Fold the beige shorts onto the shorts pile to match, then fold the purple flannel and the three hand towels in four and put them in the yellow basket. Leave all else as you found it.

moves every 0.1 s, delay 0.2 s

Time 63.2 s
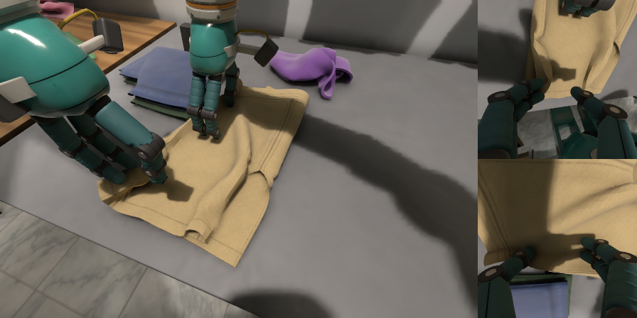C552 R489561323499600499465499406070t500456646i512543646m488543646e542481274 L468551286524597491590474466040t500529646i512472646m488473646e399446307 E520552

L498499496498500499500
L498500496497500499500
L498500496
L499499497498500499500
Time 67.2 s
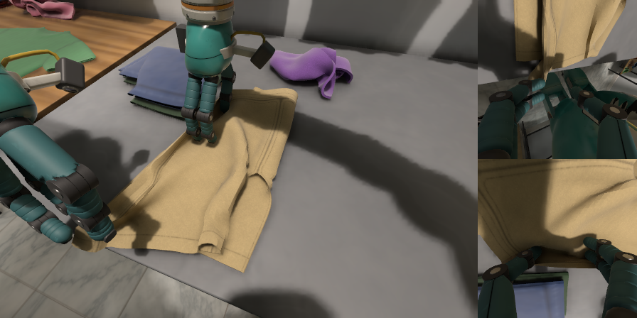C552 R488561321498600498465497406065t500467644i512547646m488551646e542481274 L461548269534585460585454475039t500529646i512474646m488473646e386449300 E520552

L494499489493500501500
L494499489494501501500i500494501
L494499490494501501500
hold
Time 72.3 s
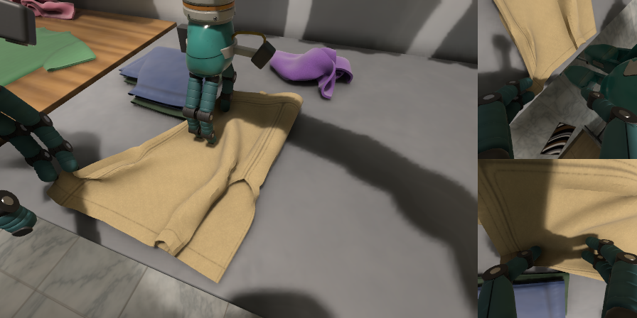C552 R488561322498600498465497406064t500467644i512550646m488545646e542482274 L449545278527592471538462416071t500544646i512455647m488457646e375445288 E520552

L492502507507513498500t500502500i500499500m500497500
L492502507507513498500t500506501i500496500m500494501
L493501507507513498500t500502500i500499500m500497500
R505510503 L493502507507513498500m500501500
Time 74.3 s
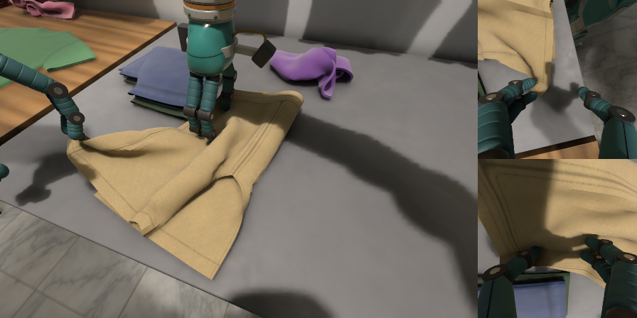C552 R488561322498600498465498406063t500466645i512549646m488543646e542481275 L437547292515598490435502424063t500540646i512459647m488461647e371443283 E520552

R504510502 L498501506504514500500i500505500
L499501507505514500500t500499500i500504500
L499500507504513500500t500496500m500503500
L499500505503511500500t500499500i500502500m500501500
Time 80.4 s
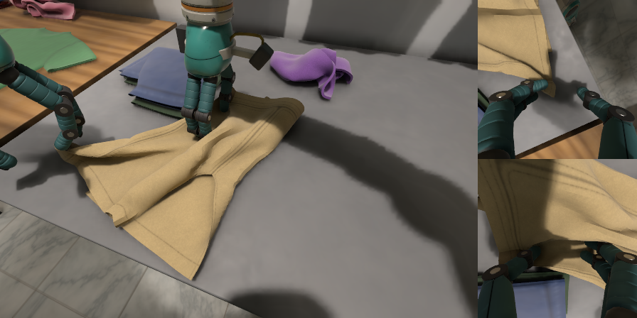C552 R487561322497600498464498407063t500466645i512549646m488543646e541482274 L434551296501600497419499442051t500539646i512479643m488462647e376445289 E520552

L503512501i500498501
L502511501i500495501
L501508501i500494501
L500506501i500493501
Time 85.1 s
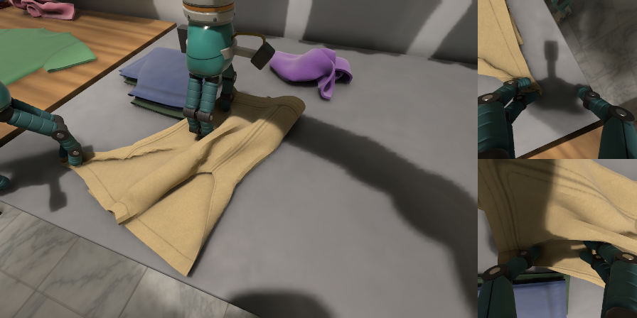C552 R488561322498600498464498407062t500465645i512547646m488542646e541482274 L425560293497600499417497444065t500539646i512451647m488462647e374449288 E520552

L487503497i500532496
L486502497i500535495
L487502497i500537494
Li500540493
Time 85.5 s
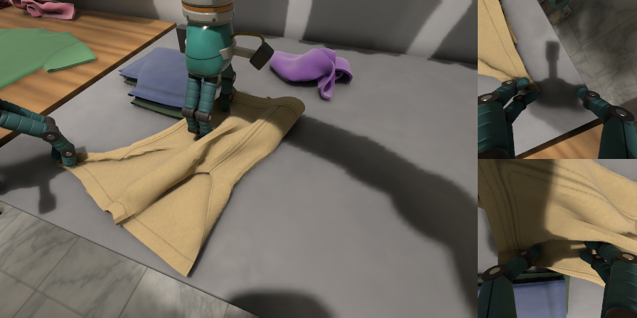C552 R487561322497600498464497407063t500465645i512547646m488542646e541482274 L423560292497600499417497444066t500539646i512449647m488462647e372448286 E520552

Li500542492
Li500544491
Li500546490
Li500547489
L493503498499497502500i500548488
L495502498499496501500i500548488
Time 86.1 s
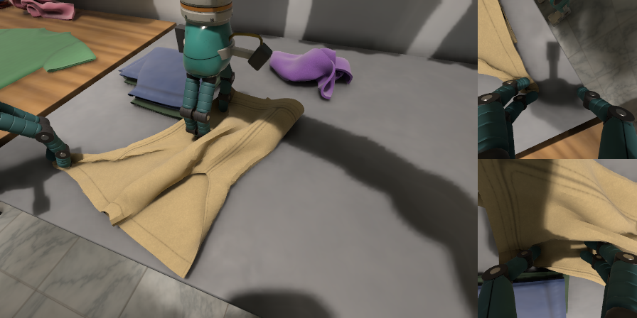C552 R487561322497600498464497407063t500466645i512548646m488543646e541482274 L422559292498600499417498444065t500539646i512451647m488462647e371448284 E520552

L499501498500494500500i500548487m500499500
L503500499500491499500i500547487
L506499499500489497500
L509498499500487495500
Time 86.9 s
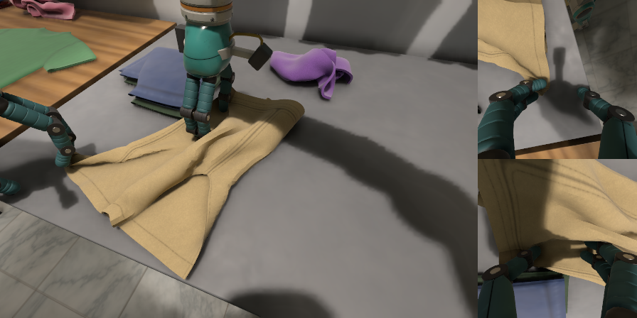C552 R487561322497600498464497407063t500466645i512548646m488543646e541482274 L431558292510599503432509427051t500539646i512478645m488463646e371448284 E520552

L504500500500496498500i500510495
Li500505497
Li500501499
Li500498500
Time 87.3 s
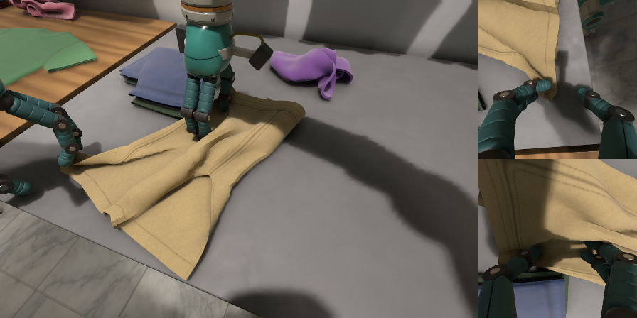C552 R487561322497600498464497407063t500466645i512548646m488543646e541482274 L434557293515599505439513422049t500539646i512483643m488462646e371449284 E520552

L499500500i500496501
Li500494501
R507511502 Li500494501
Li500494501
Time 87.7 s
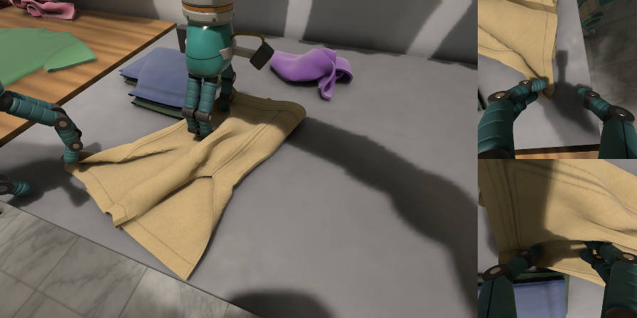C552 R488561322497600498464497407062t500466645i512548646m488543646e541482274 L433557292514599505439513422054t500539646i512474645m488462647e370449284 E520552

Li500495501
Li500496501
Li500497500
Li500498500
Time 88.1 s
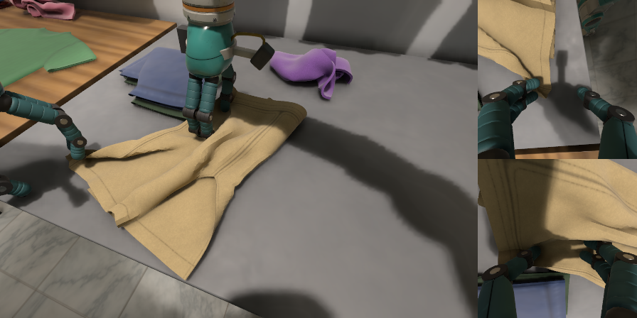C552 R488561322498600498464498407062t500466645i512548646m488542646e541482274 L433557292514599505439512422058t500539646i512466646m488462647e370449284 E520552

hold
hold
R506508502 L501500501500498499500
R506505502502500497500i500491501m500499501 L503500500500496498500
R506500502503501497500t500496501i500493501m500500501 L504500500500493496500
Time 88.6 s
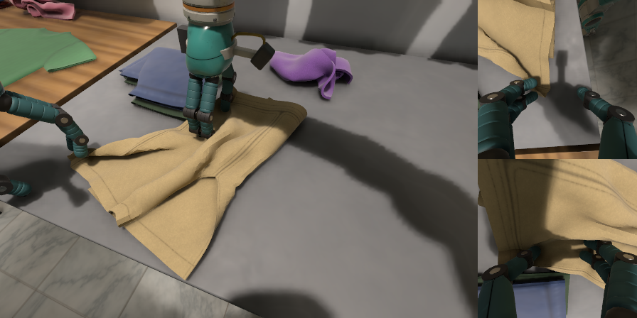C552 R488561322498600498465498407062t500466645i512547646m488542646e541482274 L433557292514599505439512422060t500539646i512462646m488462647e370449284 E520552

R505495501t500493501i500496501m500501501 L505500499500491494500
R503490501502501498500t500491500i500500501m500504500 L506499498499489493500
R501488500501502498500t500494500i500501500m500502500 L506499498499488493500
R501489499501502498500t500495500i500503500m500503500 L505500497500487492500
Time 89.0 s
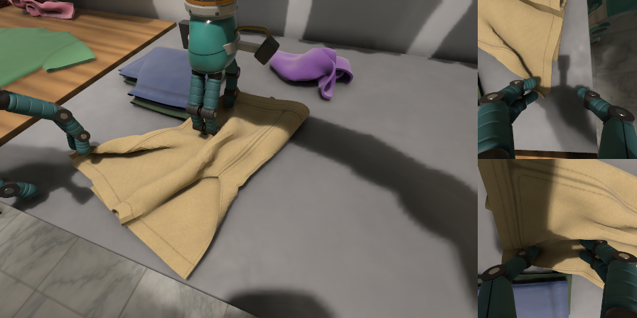C552 R490559322500600500463500407064t500460646i512542647m488542647e543480274 L435557292521598507449517415060t500539646i512461646m488462647e369449282 E520552

R501492499501502499500t500496500i500503499m500503500 L506500497500487492500
R500496498501506500500t500494500i500505500m500505500 L506500498499488492500
R501499497500510500500t500496500 L505500498498488492500e498499498
R500500496499512500500t500492500i500508500m500508500 L504500498497488493500e500498500
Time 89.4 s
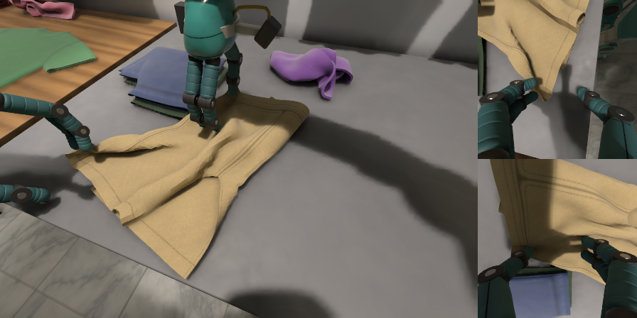C552 R490554322502600502459503409074t500454646i512545647m488545646e544477275 L438556291530595511469521407060t500539646i512462646m488462647e367449279 E520552

R499500494500514500500t500497500i500504500m500503500 L505500498496488493500e499499500
R498500492500515500500t500490500i500510500m500509500 L504501498496488493500e498501497
R498500491499515500500t500498500i500503500m500503500 L504501498497488493500e497502497
R497500491499515500500t500490500i500510500m500510500 L504500498497488493500e499501500
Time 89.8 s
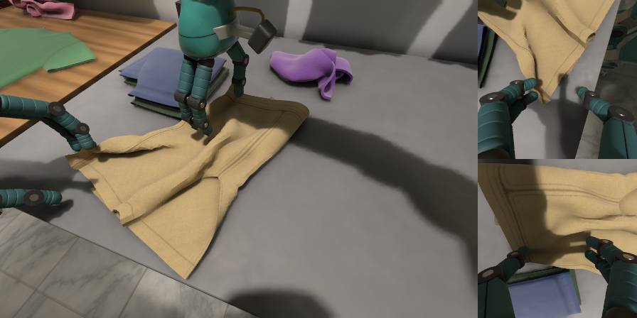C552 R490554320503600502445503417086t500448646i512551647m488551647e545477275 L440556290538592513487519403060t500539646i512462646m488462647e367449278 E520552

R497499492500514500500t500498500i500501500m500502500 L504500499496488493500
R497502492500512500500t500490500i500509500m500509500 L503501499496490494500
R497504494500510500500t500491500i500508500m500509500 L502502498497492495500
R498501496500508500500t500496500i500501500m500501500 L503500500498493495500
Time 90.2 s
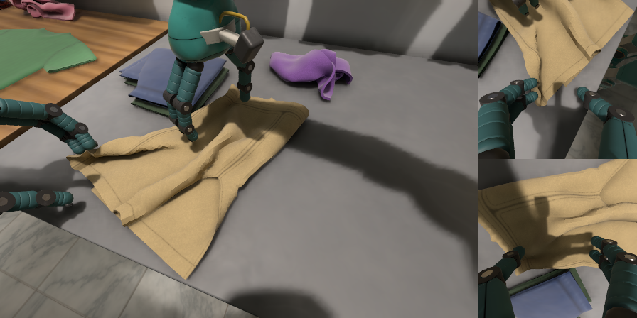C552 R489554317503600501427503432101t500440646i512559647m488558647e546477275 L442556290545588516507515401060t500539646i512462646m488462647e366450277 E520552

R498502496499507500500t500495499i500506499m500506499 L502500499498493495500
R498504496500507500500t500495500i500506500m500506500e500501502 L502499499498493495500
R498506496500507500500e500501502 L502499499497494495500
R499506497500507500500t500498500i500503500m500503500 L503498499497494495500
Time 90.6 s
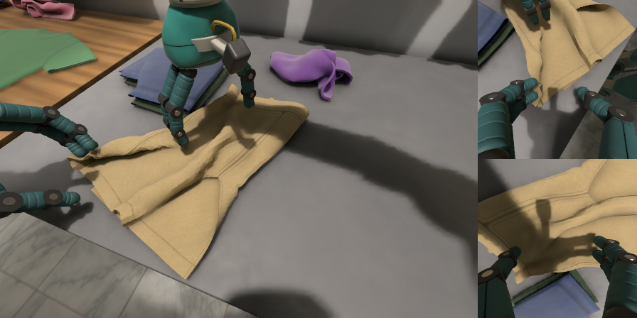C552 R488555314503600500418503443114t500433646i512564647m488565647e547477275 L444556289550585518521509403060t500539646i512462646m488462647e363453274 E520552

R499507497500507500500t500497500i500503500m500503500 L503497501498493494500
R498510495500508500500t500497500i500503500m500503500 L503499499498493494500
R498508496500507500500t500496500i500504500 L502499500498494495500
R499505498500505500500 L502499500498495496500
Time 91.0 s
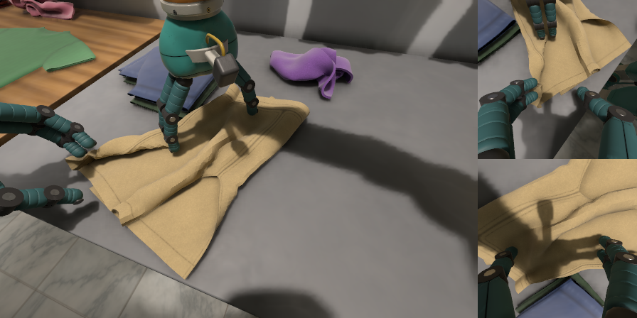C552 R487557313503600500413503452125t500429646i512570647m488571647e546478275 L445555289554582520529503404060t500539646i512462646m488462647e361454269 E520552

R500504499m500501500
hold
hold
R499500500
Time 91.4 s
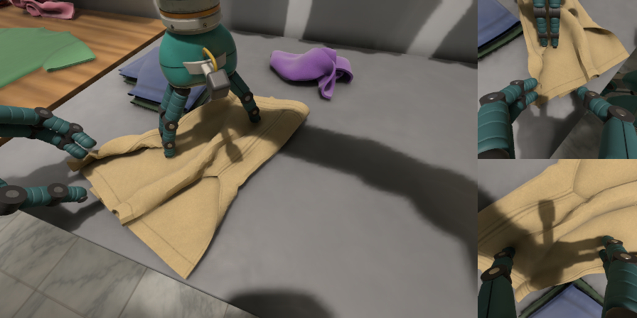C552 R487559312503600500409503459126t500425646i512575647m488574647e546480275 L446554289557579521536499407060t500539646i512462646m488462647e359457266 E520552

hold
hold
hold
L499500499
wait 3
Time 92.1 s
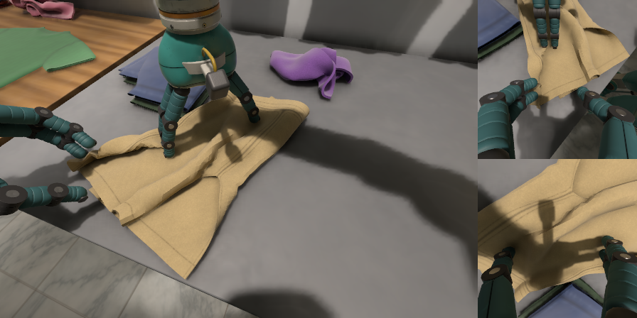C552 R487559312503600500409503458126t500425646i512575647m488574647e546480274 L446554289557579521536499407060t500539646i512462646m488462647e359457266 E520552

R500497500500501500500t500502500i500499500 L499497501498499501500i500501500m500501500
R501492500500502501500t500507503i500494502m500495502 L499493503497498502500i500501500m500501500e502491501
R502487501500504501500t500503500i500496500m500497500 L498488505495497504500t500494499i500504500m500504500e503488500
R502483501500505501500t500507499i500492499m500491499 L497485507492496506500t500497500i500503500m500503500e503487499
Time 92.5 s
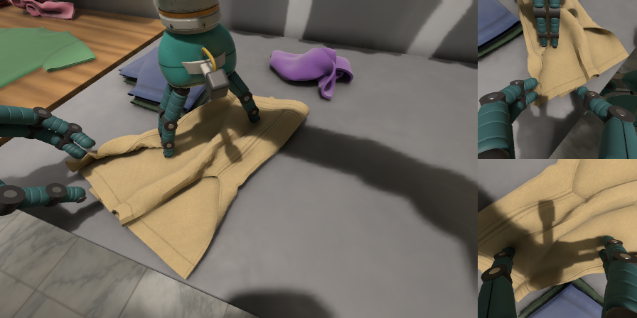C552 R487559312503600500409503459126t500425646i512575647m488574647e546479275 L446554289557579521536499407060t500539646i512462646m488462647e359456266 E520552

R503479501500506501500t500508498i500491499m500491499 L498483509491495507500t500492499i500506500m500506500e502488500
R504478500500507501500t500506501i500497501m500497501 L499482509490494507500t500484497i500513498m500513498e504489503
R505478500500508501500t500518503i500487503m500487503 L501482509490493507500t500497500i500503500m500503500
R506479501500508501500t500502499i500495499m500494499 L503483510490492507500t500503501i500499500m500499500
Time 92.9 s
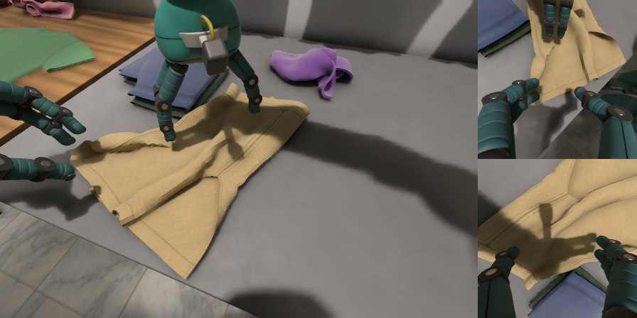C552 R487551312502600500406501466115t500433646i512565647m488565647e549475275 L444548292549586516543492410052t500535645i512465646m488465647e360451266 E520552

R507479501500509501500t500505498i500493498m500492498 L505483510492491506500
R510480500500510500500t500502498i500496498m500495498 L505485510494489506500
R512480500499510500500t500506499i500492499m500492499 L506485512496488506500
R514481501499510500500t500507500m500492500 L507486513496488506500i500500501m500500501
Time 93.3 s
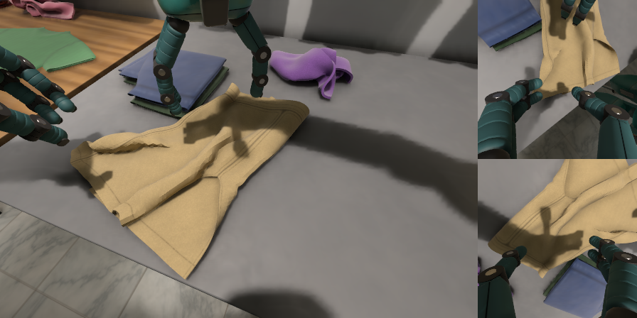C552 R490542312500600500402500478097t500442647i512556648m488556647e554470275 L445540296538592508554485417046t500532645i512469646m488469646e361451268 E520552

R516482501500511500500t500508500i500490500m500495500 L507487514495488506500
R518482500500511500500t500508500i500493500m500492500 L507487515495488506500t500499500
R520483500500510500500t500507500m500495500e518486497 L508487516496488506500i500501500m500501500
R521483500500510500500t500506500i500492500m500492500 L509488516496488506500i500502500m500502500
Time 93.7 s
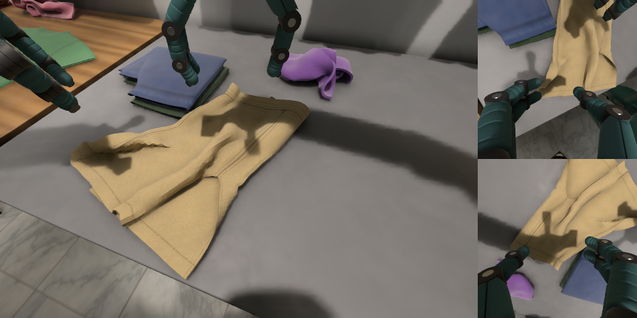C552 R496533312500600500400500494082t500449646i512549647m488548647e561466275 L448533302528596508570485430048t500533646i512468647m488468647e362463274 E520552

R523484500499510500500t500507500i500495500 L510489518495488506500i500501500m500501500
R525485500499510500500t500507500i500492500m500491500 L511490519495489506500
R523488500500509500500t500509500i500495500m500495500 L511492517496490506500
R520490500500508500500t500505500i500495500m500495500 L509494515497491505500t500499500
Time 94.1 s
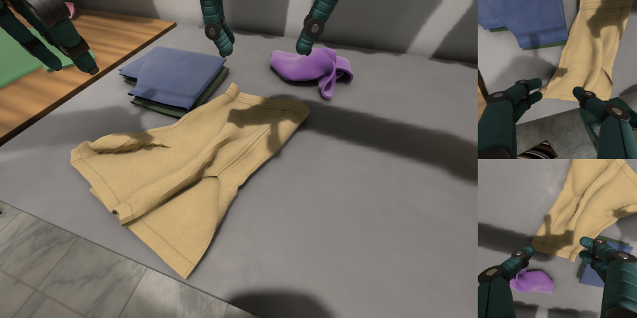C552 R506525312500600500401500510067t500457646i512541647m488541647e569460273 L452528309518598505583488445046t500532646i512469647m488469647e370473285 E520552

R516492500500506500500t500505500i500495500m500495500 L507496511498493504500
R511494500500504500500t500504500i500495500m500495500 L505497508499496503500
R506498500t500504499i500497500m500498500 L502499505499498501500
Rt500515496i500489498m500490498 L500500502
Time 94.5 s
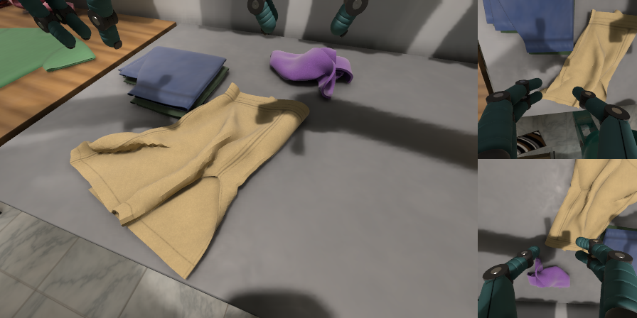C552 R515520312499600500403499522053t500465646i512535647m488535647e577458270 L455525316510599502590492457046t500532646i512469647m488469647e379477294 E520552

Rt500506499i500496499m500496499
Rt500498500i500499500m500499500
Rt500493502 L500500499
R498502503501501499500 L499502498500502501500
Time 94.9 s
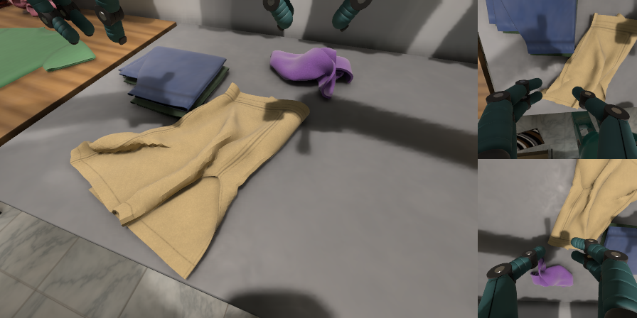C552 R516520312499600500403499524038t500473644i512528646m488529646e578458270 L456525317509600501591492459046t500532646i512469647m488469647e380478295 E520552

R494505507502501499500t500499500m500500501 L497505497500504501500i500501500m500501500
R491508511504501499500 L495507495501507501500
R489511514505502498500t500501500i500499500 L493509493501509501500t500499500m500502500
R486514517507503498500t500505499i500496499m500497499 L491511491500510501500m500501500
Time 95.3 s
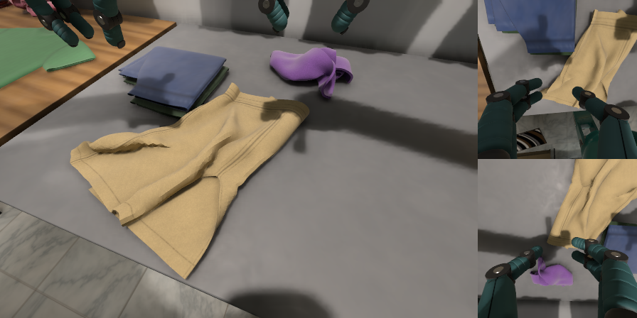C552 R515521314500600502403500525044t500469645i512529646m488530646e576458270 L455526316508600501590493456045t500532646i512469647m488469647e380478295 E520552

R484516520508503498500t500502500i500498500m500498499 L491512489500512502500i500502499m500502499
R484516521508502497500t500506499i500495499m500494499 L491513489500513502500i500501500m500500499
R484516521508502497500t500499500i500501500m500500501 L490513490500513502500t500499500i500501500m500501500
R484516520508503498500t500504500i500497500m500496500e476505505 L490513490501512502500
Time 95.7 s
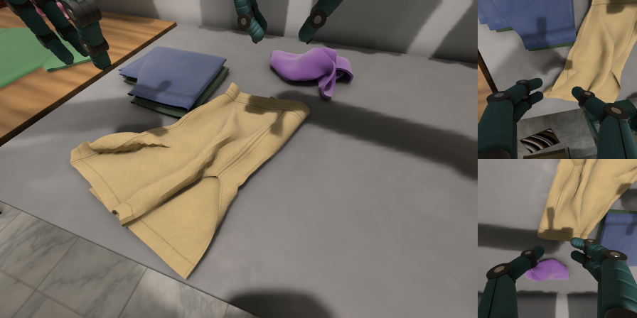C552 R510526320503599510404500528040t500471645i512528646m488528647e569461273 L452530313507600500583495445044t500531646i512470647m488470647e377478292 E520552

R484517520508503498500t500499501i500501501m500501500 L490512489501512502500t500499500i500501500
R484516520508502497500t500503500i500498500m500497499 L490512489500513502500
R484516519508502498500t500499500i500500501m500500501 L491513490500513501500t500499500m500501500
R486514518508502498500i500499500m500500501 L492512491500511501500
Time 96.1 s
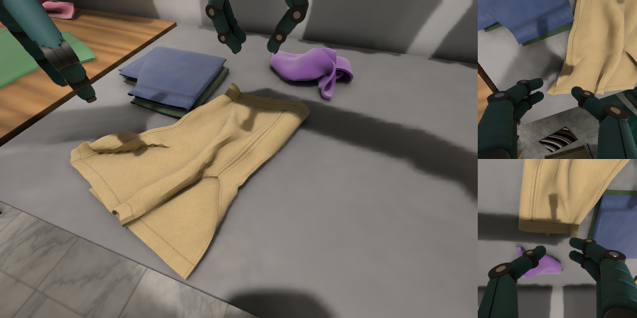C552 R503533330508598521405501532035t500474645i512526646m488526647e557464276 L448535308503600500571498429042t500530646i512471647m488471647e373477288 E520552

R488513515507502498500m500501500 L493510492500509502500
R491509511505502499500t500500501 L495507493500507501500
R494506508503501499500 L496505496500505501500
R497503505 L498502498
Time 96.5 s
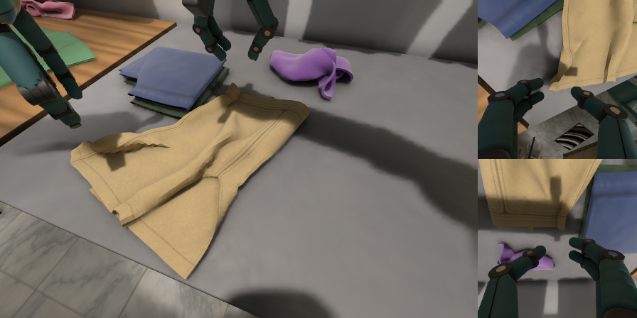C552 R496541339513594532406501535035t500474645i512525647m488525647e547469276 L444541303501600500556500417041t500529646i512471647m488472647e371477285 E520552

L500501499500501500500
L500500500
R500500499
hold
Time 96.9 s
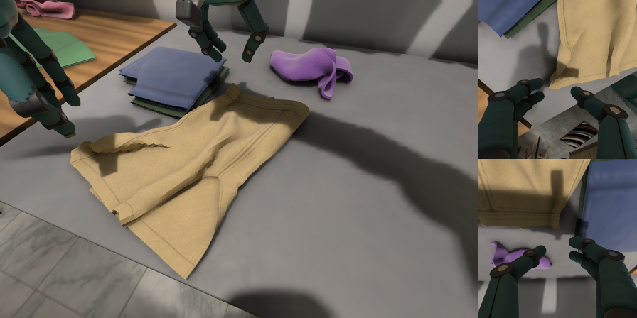C552 R495542341514593534407501536034t500474646i512525647m488526646e543470276 L443543302500600500551500414041t500529646i512471647m488472647e370477285 E520552

R500503500 L499502500
R500505500 L499505499
R500507499 L499508499
R499509498 L499510498500501500500
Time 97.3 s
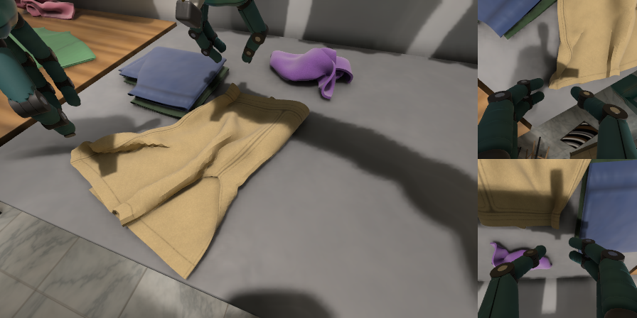C552 R495543341514593534407501536034t500474646i512525647m488526646e543470276 L442543302500600500551500414041t500529646i512471647m488472647e370477284 E520552

R499512498 L498512498
R499514498501500500500 L497513498
R499514498 L497514498500501500500
R499513498 L498514497
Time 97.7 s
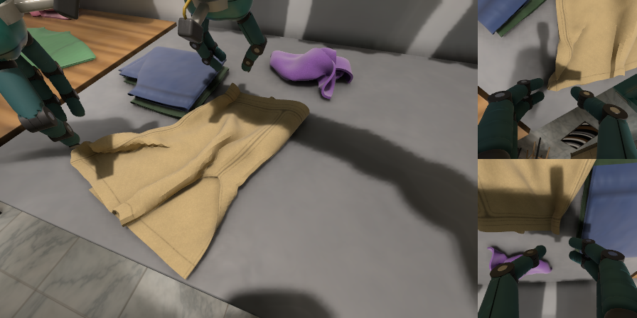C552 R494547341514593534407501536034t500474646i512525647m488526646e543473276 L442547301500600500551500414041t500529646i512471647m488472647e370479284 E520552

R500513498 L497514497
R500514498 L497513498500501500500
R500513499 L498512498
R500511499 L499511498
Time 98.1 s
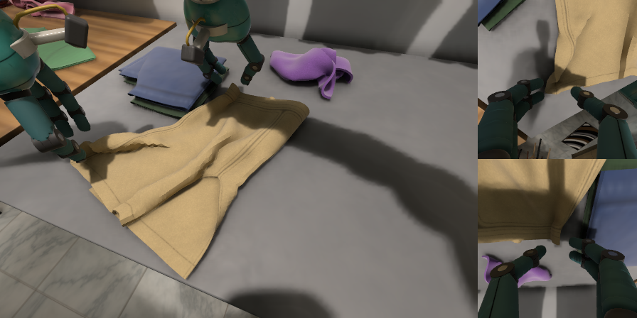C552 R494553340514593535407500536034t500474646i512525647m488526646e542477275 L440553300500600500550500413041t500529646i512471647m488472647e369482282 E520552

R500508499 L499508498
R500505499 L499505499
L499503500
R500501500
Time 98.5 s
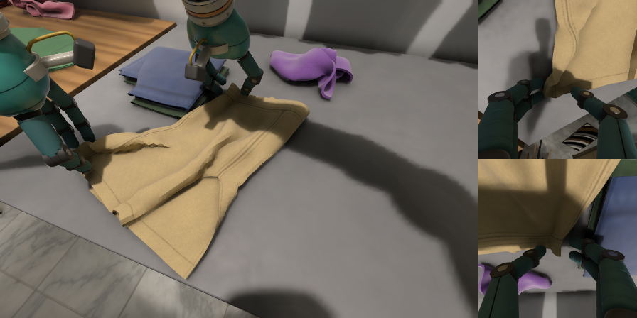C552 R494558339514593535407500536034t500474646i512525647m488526646e541480274 L440558300500600500549500413041t500529646i512471647m488472647e369484281 E520552

Re501497501
R500500500500500501500
hold
hold
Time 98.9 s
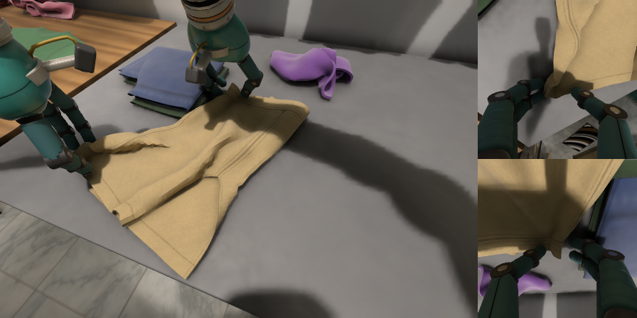C552 R494559339514593535407500536034t500474646i512525647m488526646e541480274 L440559300500600500549500413041t500529646i512471647m488472647e369484281 E520552

hold
hold
L500501500
hold
L500502500
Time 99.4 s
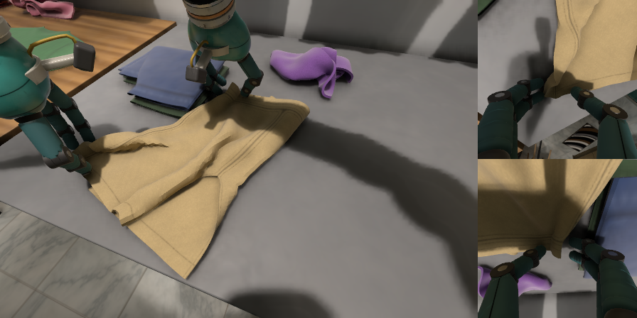C552 R494558339513593535407500536034t500474646i512525647m488526646e541479275 L440559300500600500549500413041t500529646i512471647m488472647e369484281 E520552

hold
L500502500
hold
hold
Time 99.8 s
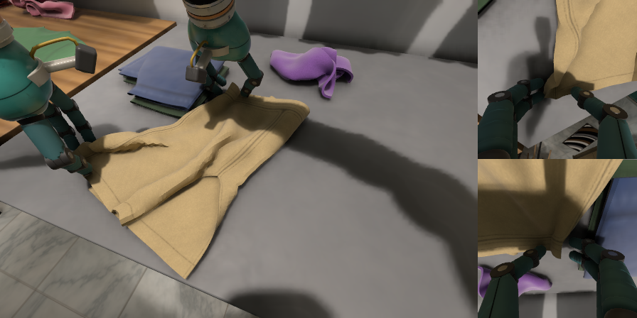C552 R494558339513593535407500536034t500474646i512525647m488526646e541479275 L440559300500600500549500413041t500529646i512471647m488472647e369484281 E520552

hold
L500501499t500498500i500502500m500502500
Lt500494499i500505499m500505499
L500501500t500490497i500507498m500508498
L500502500t500489497i500508498m500509498
Li500507499
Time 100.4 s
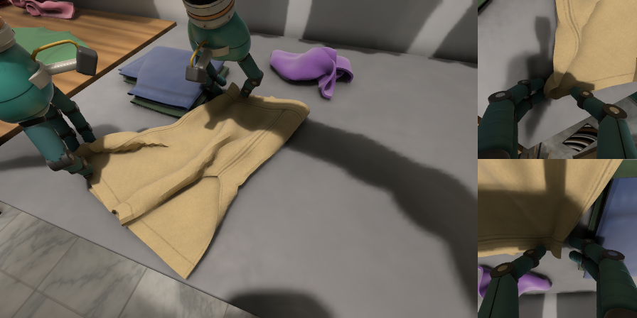C552 R494558339513593535407500536034t500474646i512525647m488526646e541479275 L440560299500600500549500413039t500528646i512472647m488473647e369485281 E520552

L500501500t500497500i500504500
L500501500m500502500
L500502500t500501502m500500501
L500502500t500502501i500499501
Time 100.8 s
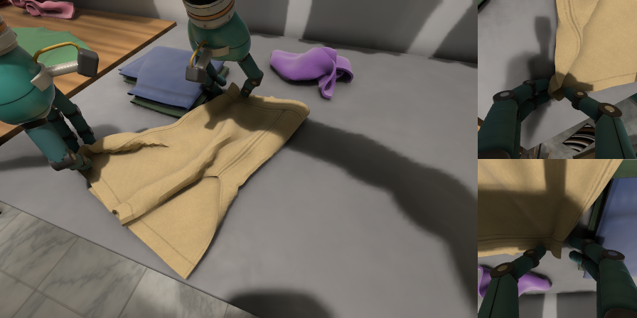C552 R494558339513593535407500536034t500474646i512525647m488526646e541479275 L440560299500600500549500413019t500517643i512481645m488482645e369485281 E520552

L500502500t500502501
Lt500502501
hold
L500501500t500503501
Lt500504502m500499501
Lt500502501
Lt500498500i500503499m500503499
Lt500494499i500506499m500507498
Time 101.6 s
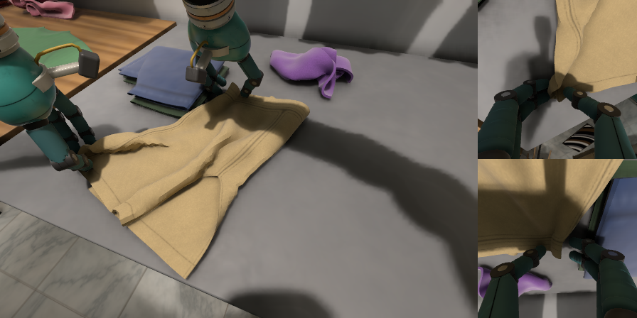C552 R494558339513593535407500536034t500474646i512525647m488526646e541479275 L440561300500600500549500413021t500518644i512480646m488480647e369485281 E520552

Lt500493498i500507498
Lm500506499
Lt500495499i500505499m500505499
L500501500
Li500503500m500503499
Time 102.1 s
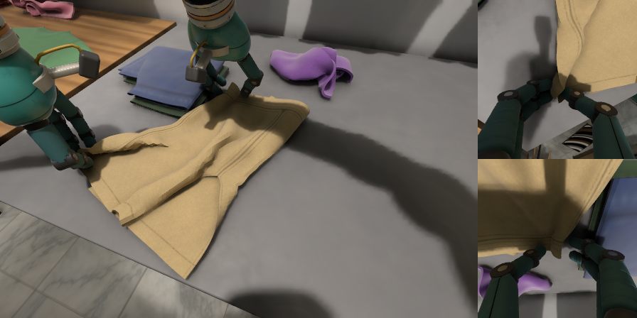C552 R494558339513593535407500536034t500474646i512525647m488526646e541479275 L440561299500600500549500413010t500513643i512485645m488486645e369485281 E520552

Lt500497500i500503500m500503500
Lm500503499
L500502500t500497499i500503499m500503499
Lt500498500
L499501501t500497499i500503499m500503499
L499501501
Lm500503500
hold
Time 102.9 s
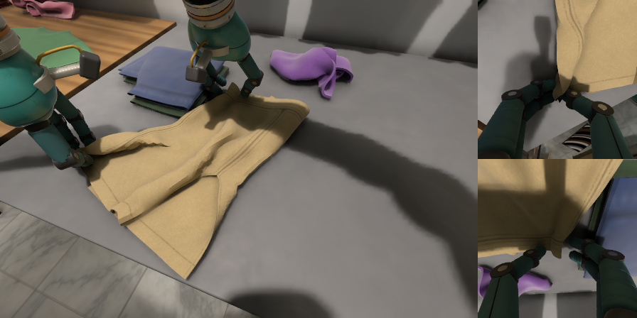C552 R494558339513593535407499536034t500474646i512525647m488526646e541479275 L440561299500600500549500413001t500508642i512490644m488490644e369486281 E520552

hold
Lt500497500i500502500m500504499
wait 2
Lt500496499i500503499m500504499
Lm500505499
Li500504499
Lm500505498
hold
Rt500504500i500495500m500496500 Lt500495498m500505498
hold
Ri500496500m500496500
Rt500504499m500499500
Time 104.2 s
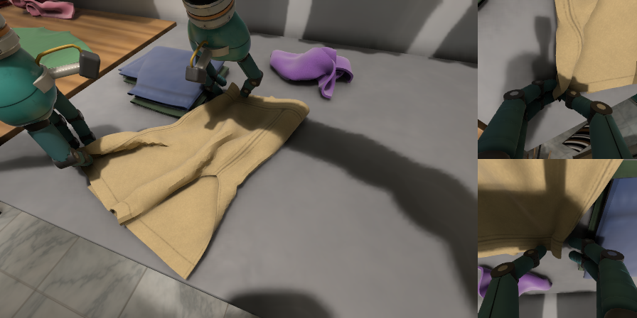C552 R494558339513593535407500536033t500475646i512525647m488525646e541479275 L440561299500600500549500413000t500508643i512492645m488491645e369486281 E520552

Rt500507498i500496499m500496499
Rt500504500i500496500m500496500
hold
Rm500497501
